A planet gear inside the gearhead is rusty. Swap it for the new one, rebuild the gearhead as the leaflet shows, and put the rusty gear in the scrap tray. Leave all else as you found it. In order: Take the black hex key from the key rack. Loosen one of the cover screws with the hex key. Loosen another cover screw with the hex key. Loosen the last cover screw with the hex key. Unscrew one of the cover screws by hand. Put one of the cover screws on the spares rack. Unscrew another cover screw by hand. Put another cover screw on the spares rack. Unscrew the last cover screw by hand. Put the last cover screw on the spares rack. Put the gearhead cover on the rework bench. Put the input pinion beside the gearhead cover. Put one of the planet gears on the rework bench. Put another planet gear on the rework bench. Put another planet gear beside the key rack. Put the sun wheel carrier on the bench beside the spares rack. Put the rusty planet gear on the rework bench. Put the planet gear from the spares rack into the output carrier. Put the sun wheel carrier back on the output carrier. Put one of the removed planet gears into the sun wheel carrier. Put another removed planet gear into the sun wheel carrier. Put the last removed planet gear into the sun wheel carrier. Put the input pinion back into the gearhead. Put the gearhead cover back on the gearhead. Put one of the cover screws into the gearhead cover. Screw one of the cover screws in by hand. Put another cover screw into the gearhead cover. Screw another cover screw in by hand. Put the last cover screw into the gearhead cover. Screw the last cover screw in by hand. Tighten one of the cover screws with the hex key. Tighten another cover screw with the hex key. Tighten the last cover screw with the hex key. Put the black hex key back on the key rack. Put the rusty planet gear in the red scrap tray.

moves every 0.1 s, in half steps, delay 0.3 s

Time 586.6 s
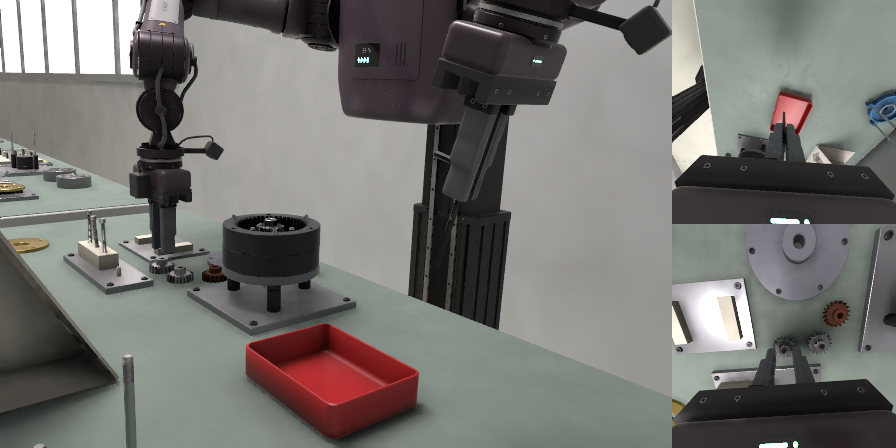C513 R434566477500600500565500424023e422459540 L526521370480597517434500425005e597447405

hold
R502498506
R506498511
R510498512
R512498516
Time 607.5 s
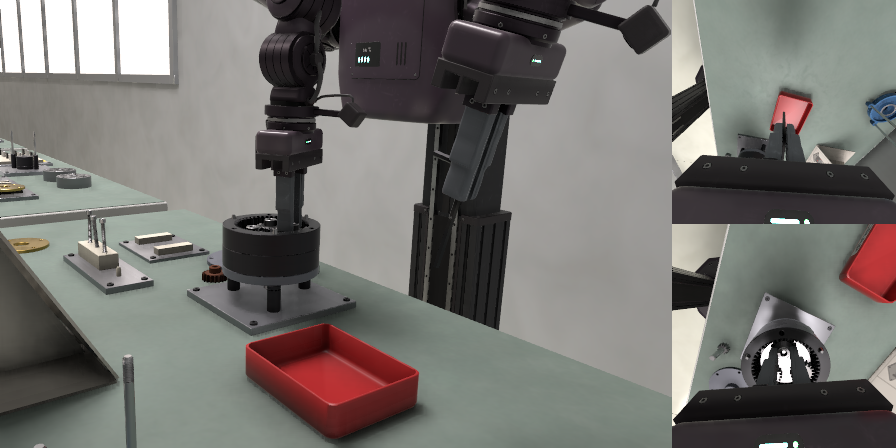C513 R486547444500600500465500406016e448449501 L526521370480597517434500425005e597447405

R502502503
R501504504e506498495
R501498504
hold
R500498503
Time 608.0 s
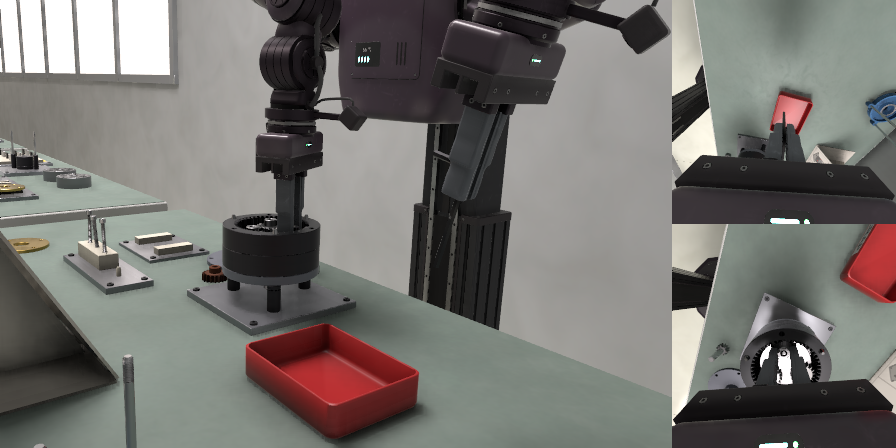C513 R486547444500600500465500406016e448450501 L526521370481597517434500425005e597447405

hold
hold
hold
R501498504500500500514
R500498503500500500507
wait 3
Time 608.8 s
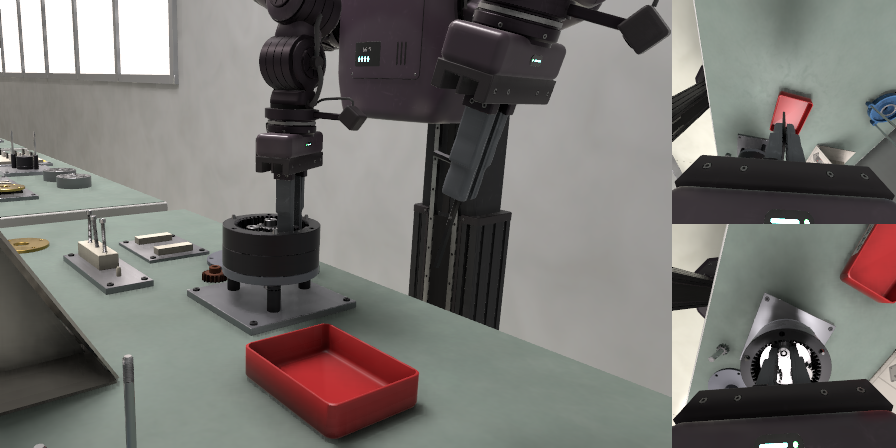C513 R486547444500600500465500406016e448449501 L526521370481597517434500425005e597447405

hold
R501498504
R501494504
R500486503
R500480503
R501476504
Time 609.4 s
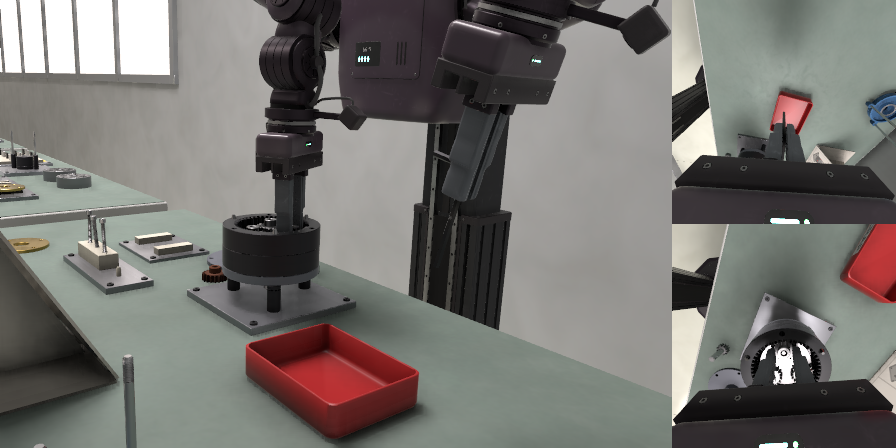C513 R486547444500600500465500406023e448449501 L526521370481597517434500425005e597447405

R501470504
R500470503
R500476503
R501484502
hold
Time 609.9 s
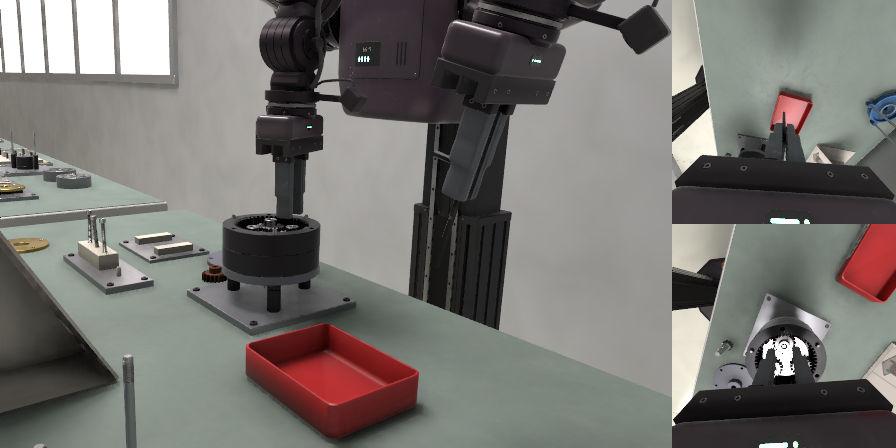C513 R486541444500600500465500406023e448446502 L526521370481597517434500425005e597447405

R500498503
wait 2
R505494522e498490507
R508490542
R511490565500498500500
R514492581
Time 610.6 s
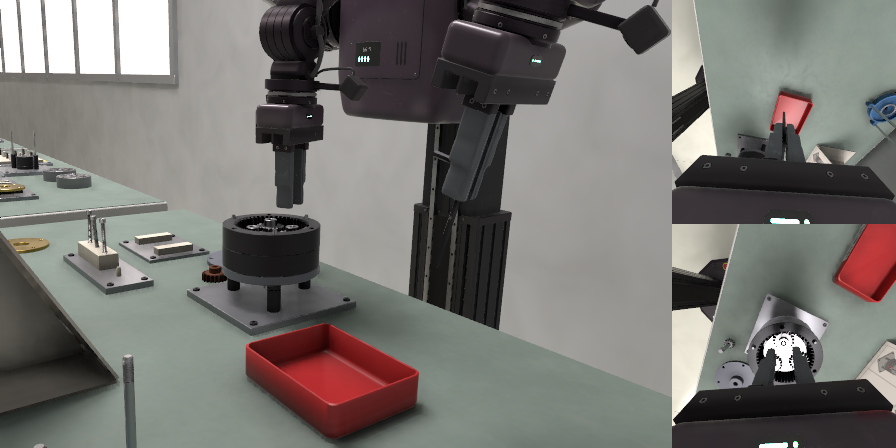C513 R486539443500600500465500406023e448445503 L526521370481597517434500425005e597447405

R513500587500498500500
R513510587
R515514586500498500500e478500527
R515518583e486492524
R511540565
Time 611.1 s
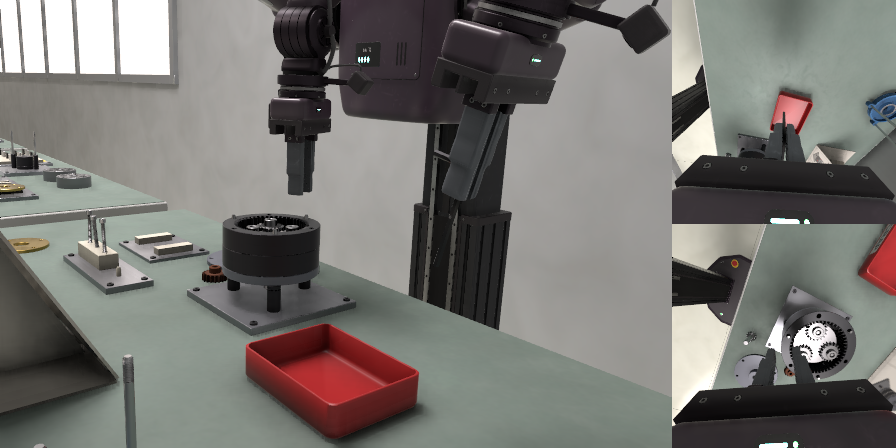C513 R489537461500600500466500406023e441442511 L526521370480597517434500425005e597447405

R509562547
R506562526
R503548513
R501538507
R499532506
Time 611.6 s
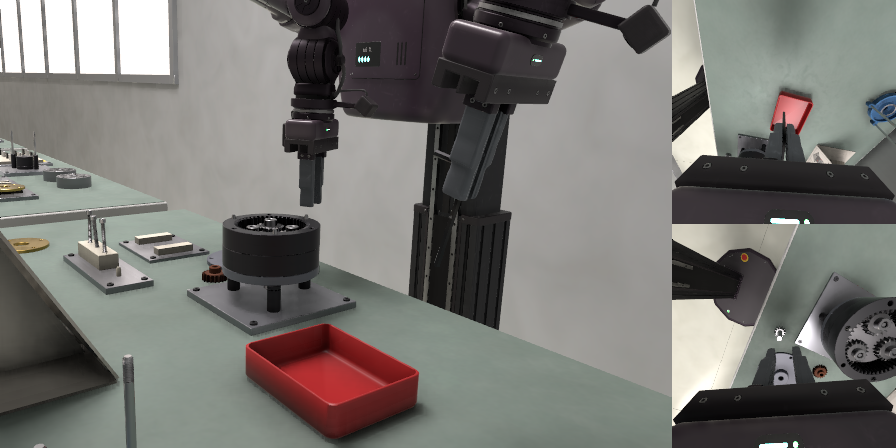C513 R492545479500600499467499406023e436446515 L526521370480597517434500425005e597447405

R501524504
R501516502
R500508503
hold
hold
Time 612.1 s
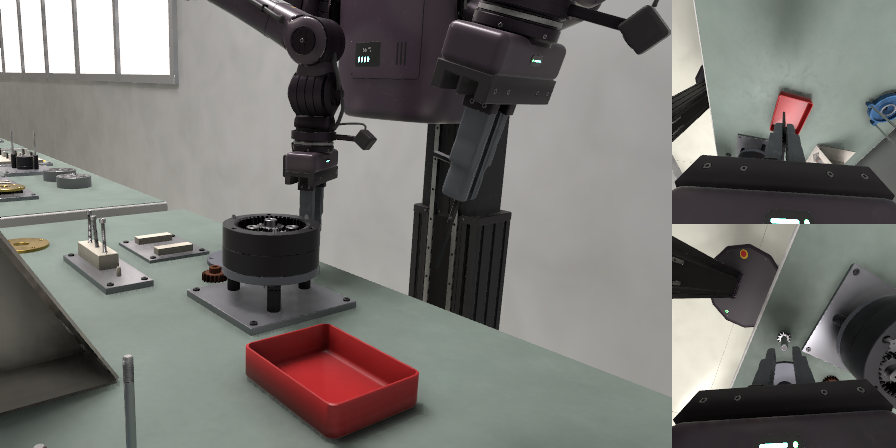C513 R492557481500600500467500406023e436453513 L526521370481597517434500425005e597447405

R501500502500500500503
R501502502e505496493
R503504500
R500508500
R500510503500500500495
R501510504
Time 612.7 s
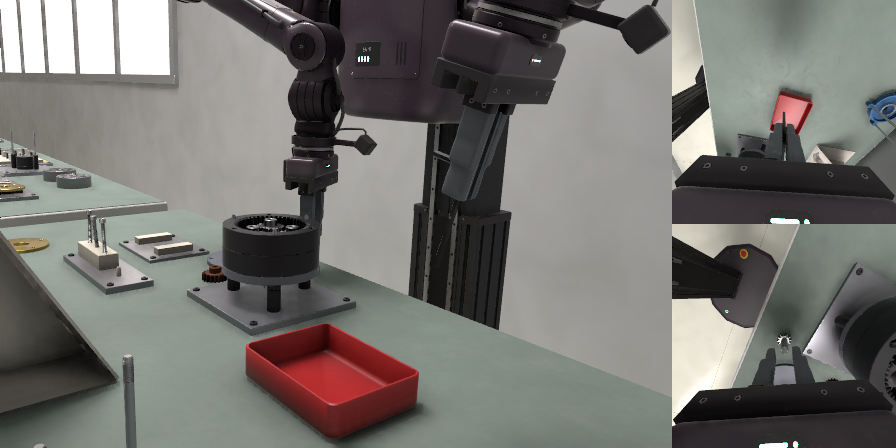C513 R492559481500600500467500406023e436453512 L526521370481597517434500425005e597446405

R502510503
R501510502500500500505
R500510503
R500510503
R500510503
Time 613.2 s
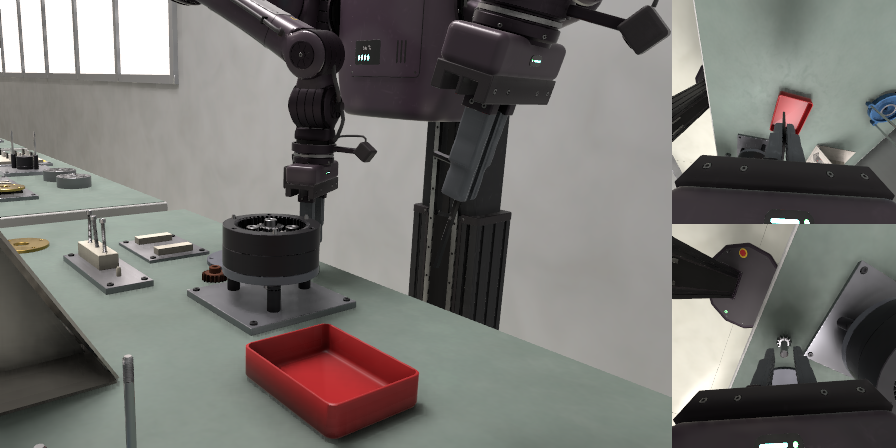C513 R493562481500600500467500406026e437455511 L526521370481597517434500425005e597446405

R500510503
R500510503
hold
hold
hold
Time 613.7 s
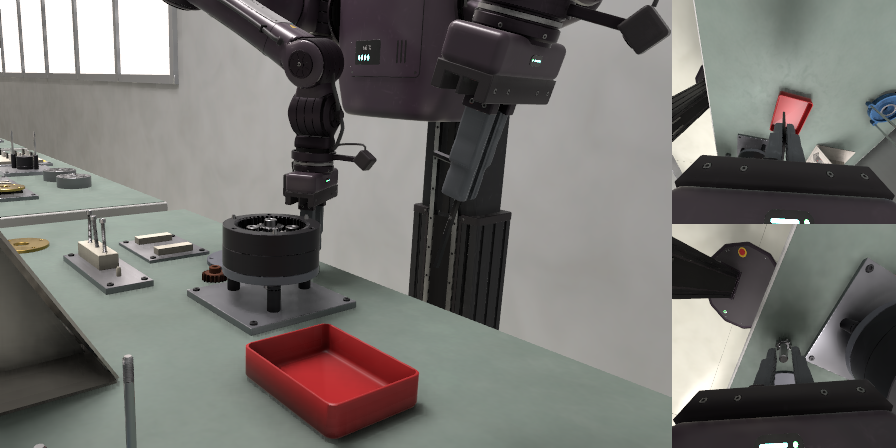C513 R492564481500600500467500406021e437457510 L526521370481597517434500425005e597446405

R500500503498500501479
hold
hold
hold
hold
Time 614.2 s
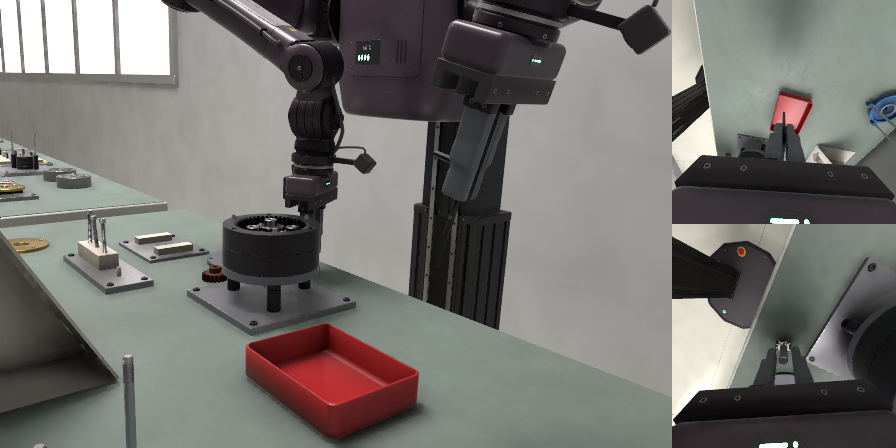C513 R492566481500600500467500406021e437457510 L526521370481597517434500425005e597446405

hold
hold
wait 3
R501488502
R501478502
R500466503
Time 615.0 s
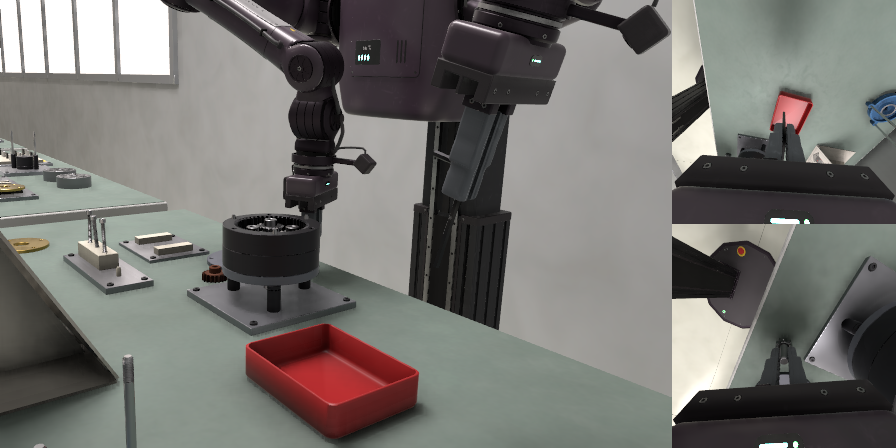C513 R492566481500600500467500406011e437457510 L526521370481597517434500425005e597446405

R501456504500498500500
R500446500500494500500
R499436498502490499500e499454518
R496422495502484499500
R497416493500478500500
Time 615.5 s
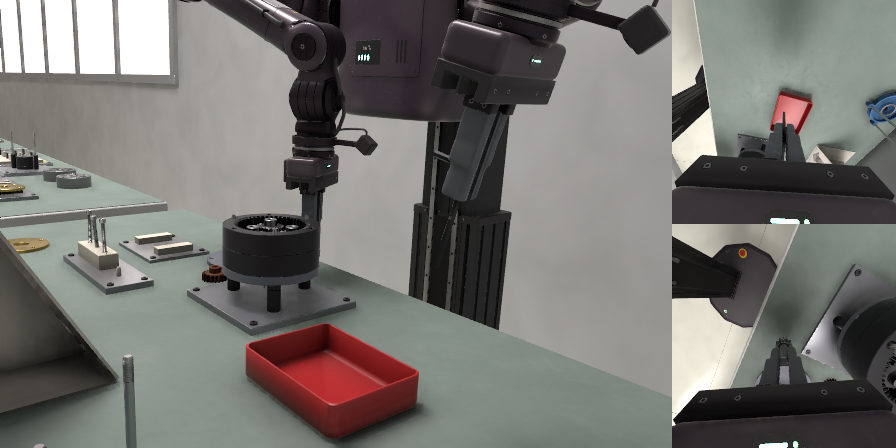C513 R492559480500600499467499405011e436453512 L526521370481597517434500425005e597446405

R494426487500474500500
R493442482500472500500
R490460475499470498500
R488474469499468498500
R488482469500466500500
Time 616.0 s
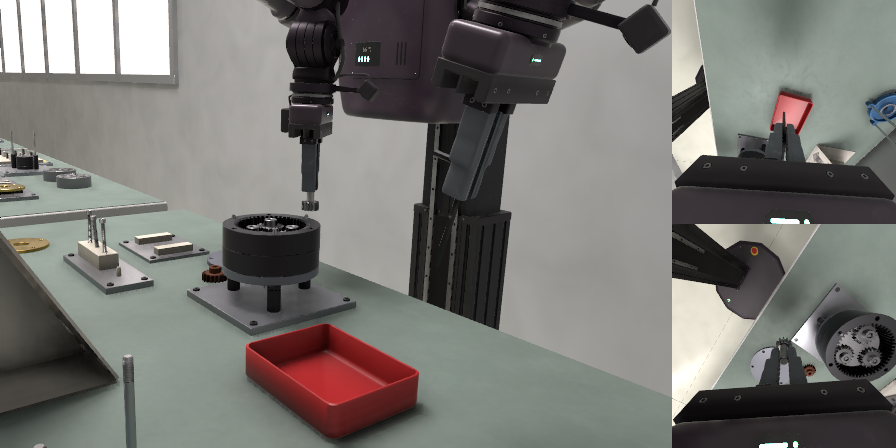C513 R491537477500600500487500401011e437440518 L526521370481597517434500425005e597447405

R488482469500466500500e517480492
R488482472498466501500
R486482470498468501500
R485488466500468500500
R483492460500466500500
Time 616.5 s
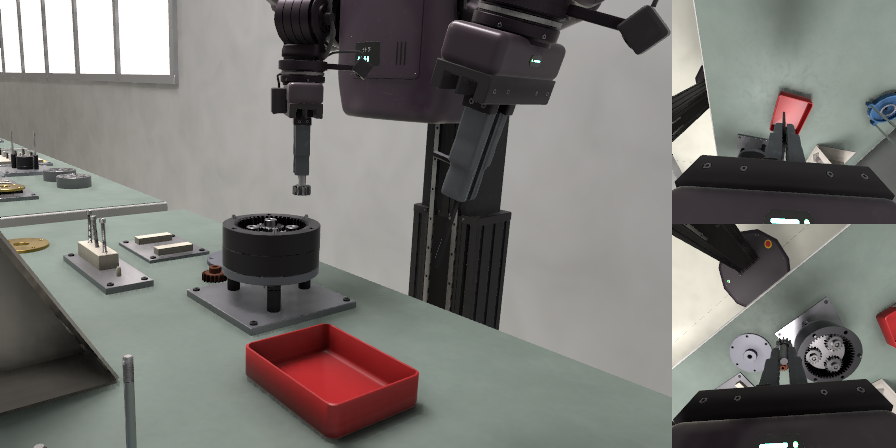C513 R488531468501600500518500402011e439434518 L526521370481597517434500425005e597446405

R480496449498466501500
R476500445497466500500
R478504443497466500500
R479506448500468500500
R487512464500478500500
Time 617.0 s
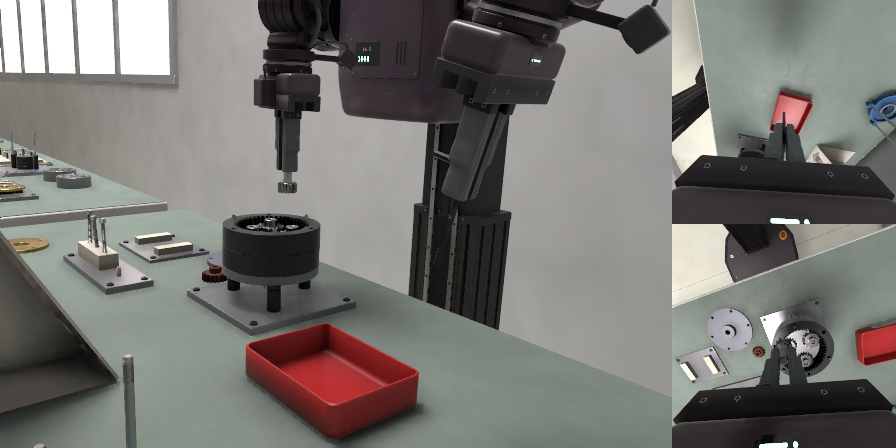C513 R483529456500600500549500413011e444432515 L526521370481597517434500425005e597446405

R493518485498490501500
R496522498
R500524503e504510489
R501520504
R501514504
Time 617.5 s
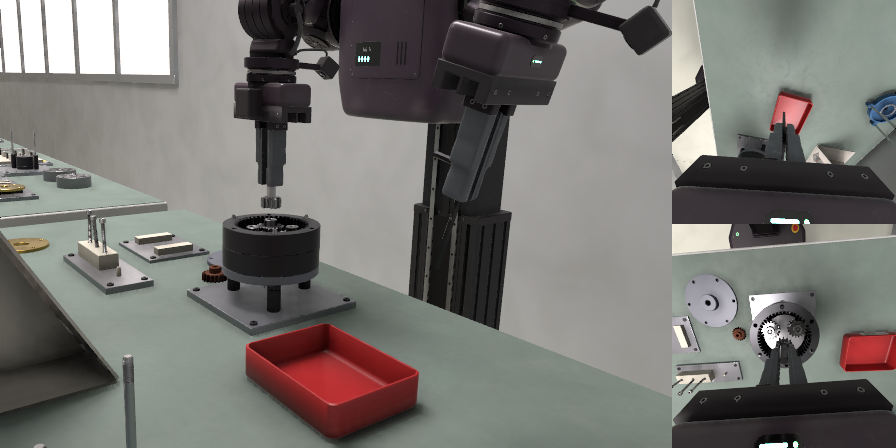C513 R479533445500600500565500424011e448433508 L526521370481597517434500425005e597447405

R501506502
hold
hold
hold
R501500504
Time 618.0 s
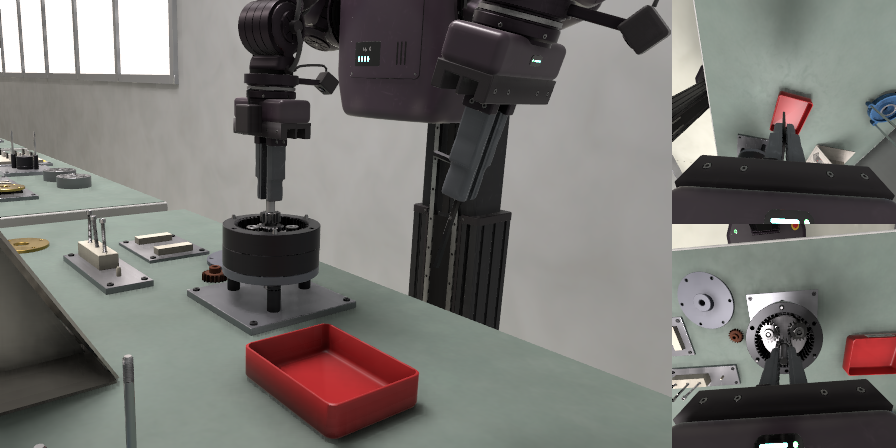C513 R479537445500600500565500424011e449435507 L526521370481597517434500425005e597447405

R501502504
R502504506
R501504504
R501506504
R501506502
R501506502
R500504503
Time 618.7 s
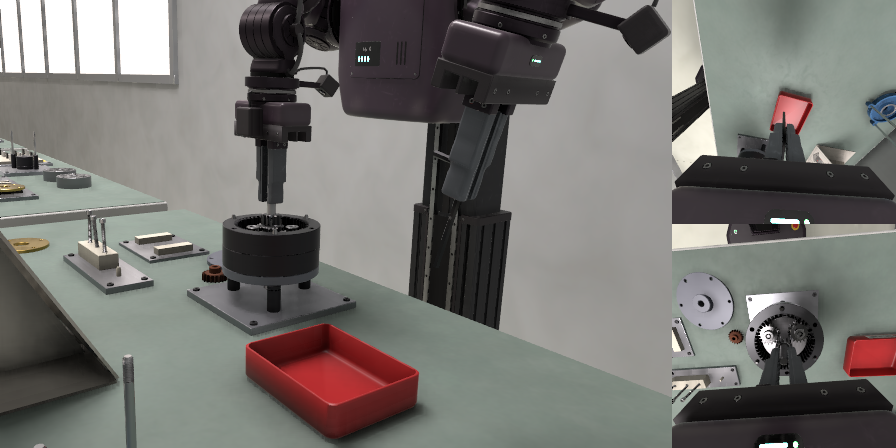C513 R479538446500600500565500424011e448436507 L526521370481597517434500425005e597446405

R501504504500498500500
R501506504
R501506504
R500504503
R500504503
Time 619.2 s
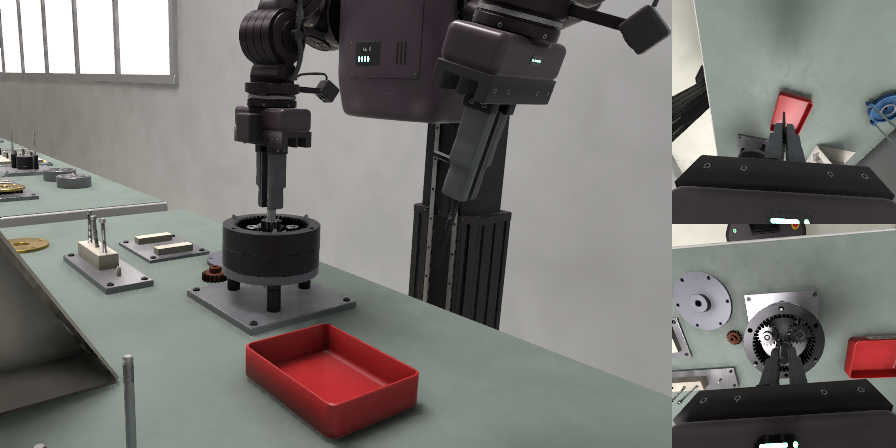C513 R479540445500600500566500425011e449437506 L526521370481597517434500425005e597446405

R500504503
R501504504
R501502504
R500502503
R500502503
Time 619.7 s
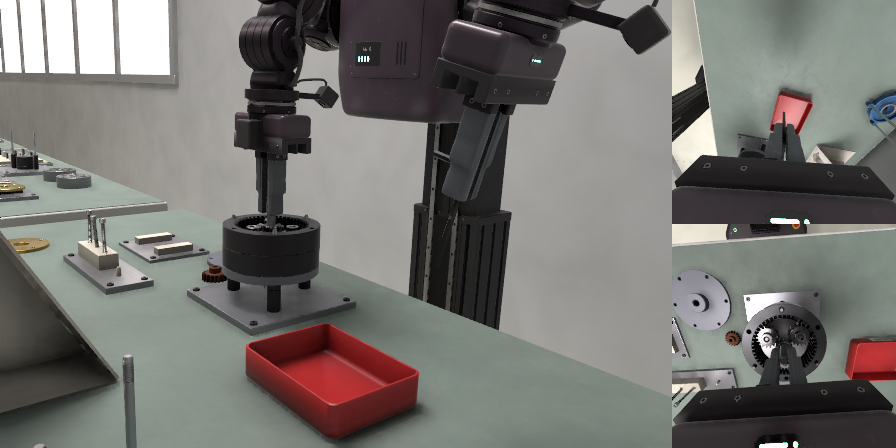C513 R479542445500600500566500425011e448438505 L526521370481597517434500425005e597446405

R501504504
hold
R500498503
hold
hold
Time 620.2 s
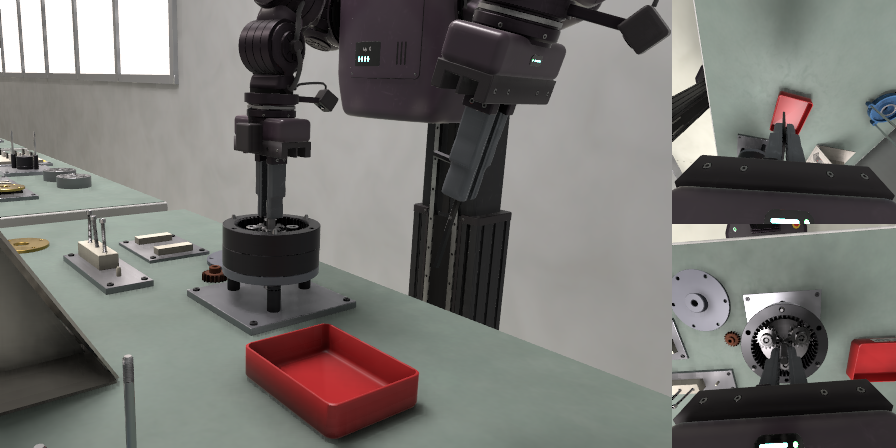C513 R479543445500600500566500425011e448438505 L526521370481597517434500425005e597446405

R501498504
hold
hold
hold
R500498503500500500514
R500500503500500500509
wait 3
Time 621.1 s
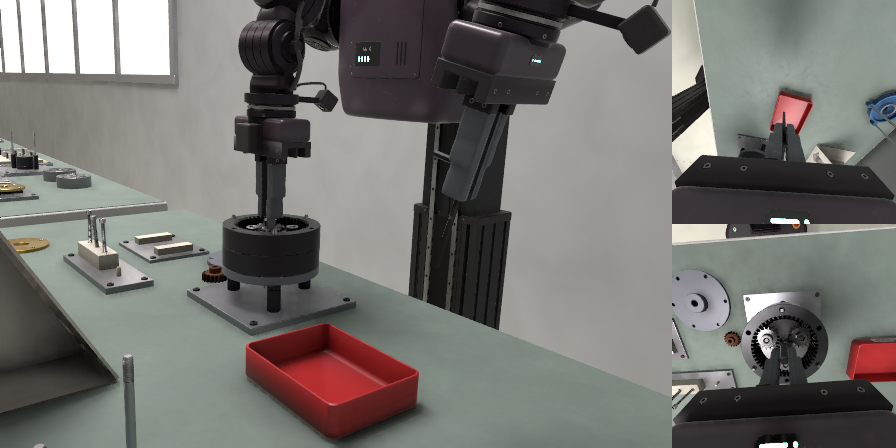C513 R479543445500600500566500425011e448438505 L526521370481597517434500425005e597446405

hold
R502496503
R502492503
R500488503500500500507
R498480504
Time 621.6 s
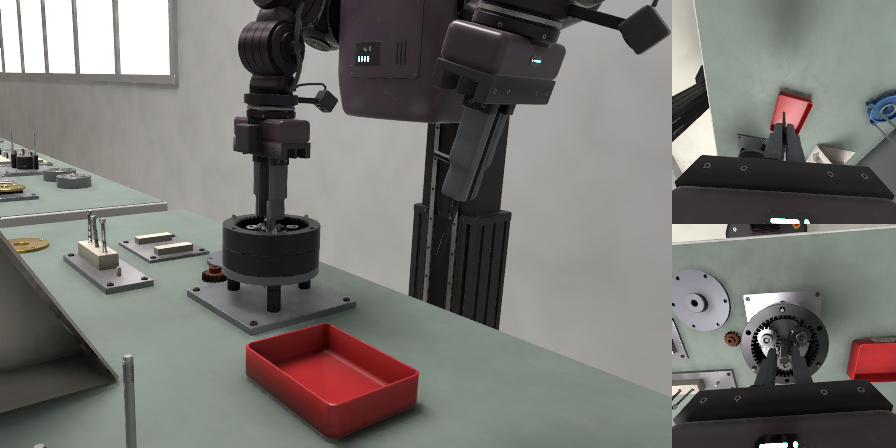C513 R479543445500600500566500425020e448439505 L526521370481597517434500425005e597446405

R500474503500500500511
R501472504
R501474504500500500515
R500478503
R500484503
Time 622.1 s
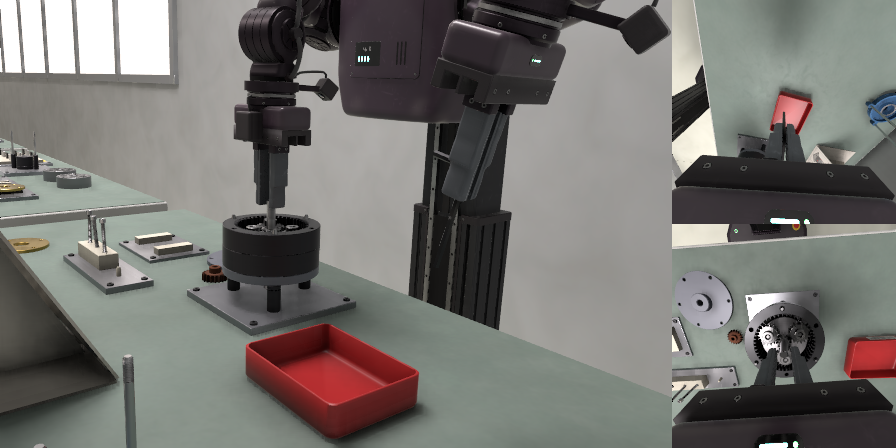C513 R479539445500600500566500425020e448436506 L526521370481597517434500425005e597446405

R500490503
hold
hold
hold
R495498519499496498503
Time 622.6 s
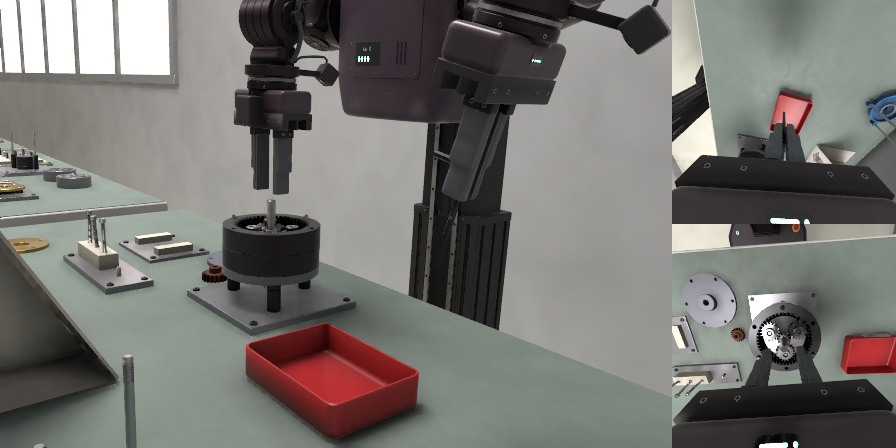C513 R479534446500600500566500425035e449434508 L526521370481597517434500425005e597446405

R490494539499490498509
R483490559500484500500
R480492575500478500511
R480504580500476500500
R478520579500476500500e473492547
R479526576500476500500
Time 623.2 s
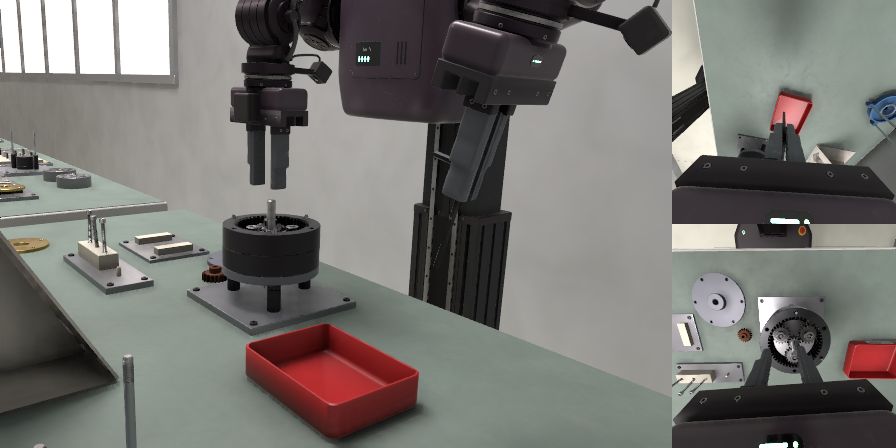C513 R477533453501600500571499429043e444432514 L526521370481597517434500425005e597446405

R479528576500478500505
R479528576500478500500
R480526575500476500500
R481532569500478500500
R482542561500482500500
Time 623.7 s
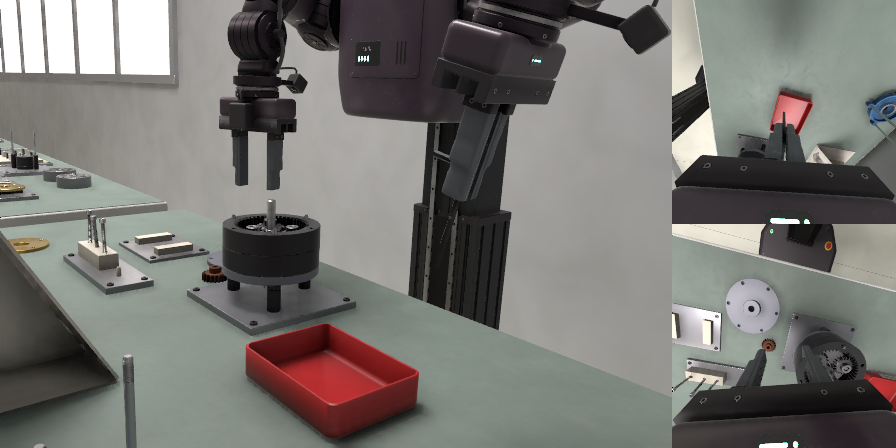C513 R471538473501600500585499447051e436430528 L526521370480597517434500425005e597446405

R486556547501486502500e485526507
R491566533501490502500
R495560519500494500500e483546488
R498550510e479554496
R499540506e482556499
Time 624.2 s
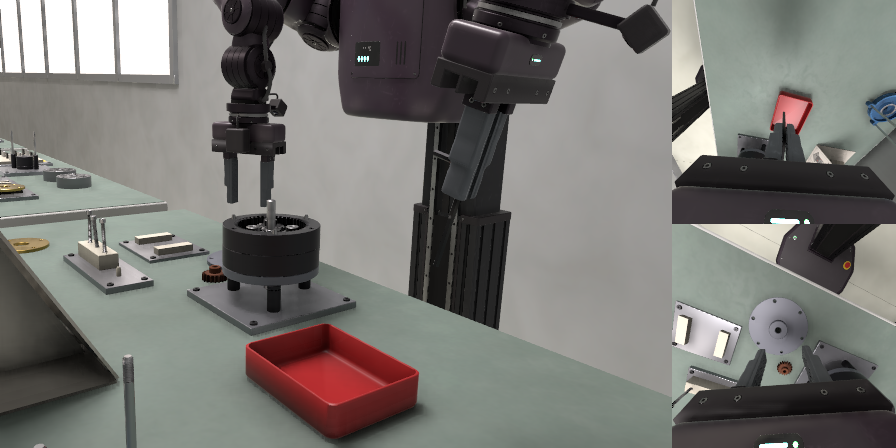C513 R466550490501600500593499464051e430435538 L526521371481597517434500425005e597447405

R501534504e484554500
R500526503e490542500
R501518502
R501508502e497516500
hold
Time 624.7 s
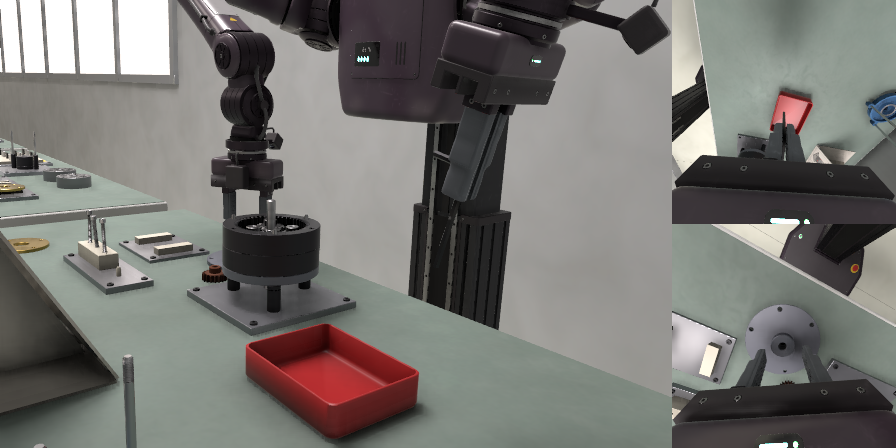C513 R465562492501600500594499467051e425449536 L526521370481597517434500425005e597446405

hold
R500500503
hold
hold
R500502503500498500496
R498504504
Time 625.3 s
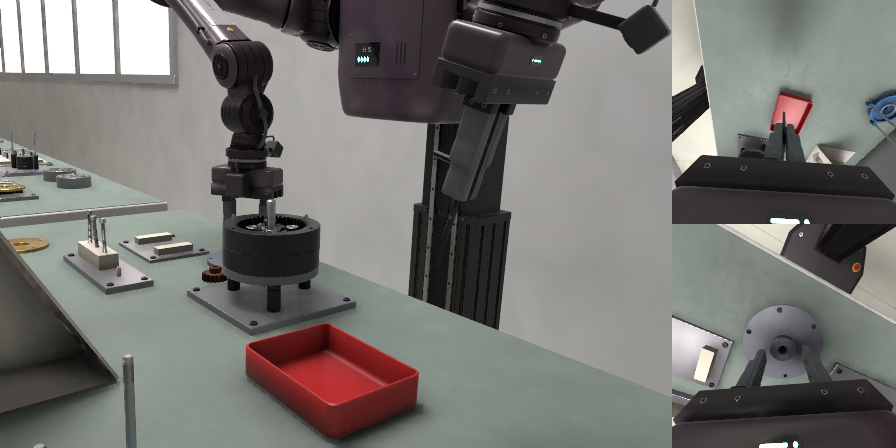C513 R465566492501600500594499466051e424453537 L526521370481597517434500425005e597447405

R498506504
R498508504500500500506e495516504
R500510503
R501510504e495524504
R501510502
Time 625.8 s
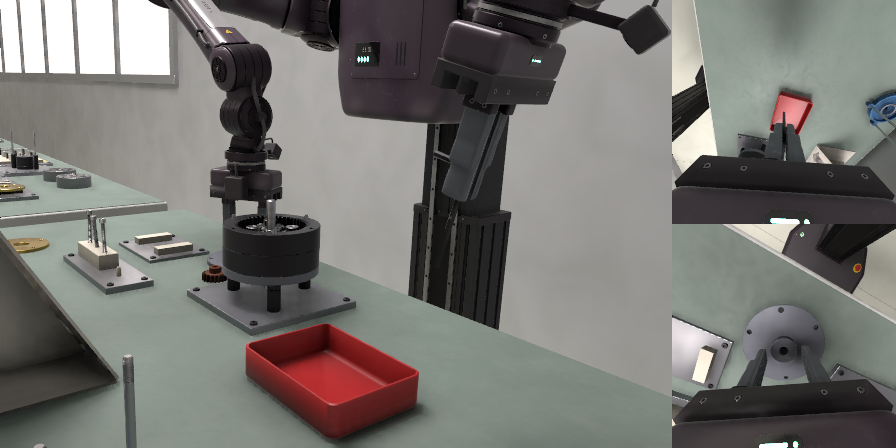C513 R465567492501600500595499467047e424453537 L526521370481597517434500425005e597447405

R500510503
R501508504
R501508504
R501508502
hold
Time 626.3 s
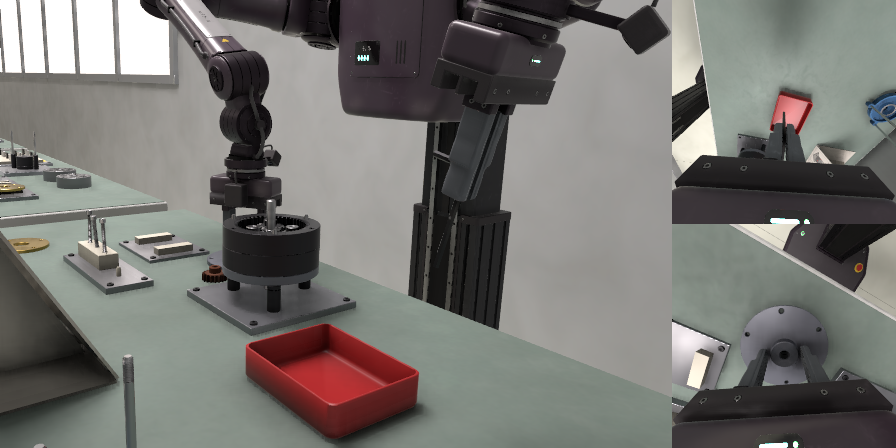C513 R464570493501600500595500467047e423458537 L526521370481597517434500425005e597446405

hold
R500498503
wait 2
R500500503498500501460
R500500503498500501460
R501498502500500500460
R501498502
